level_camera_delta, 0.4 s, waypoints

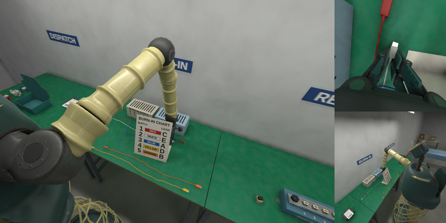R 62 922 743, 0 100 0, -40 0 -92, 15. Base. Camera 945, 3 65 76, 100 -5 0

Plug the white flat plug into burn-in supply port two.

R530460490501501501485 B500500500
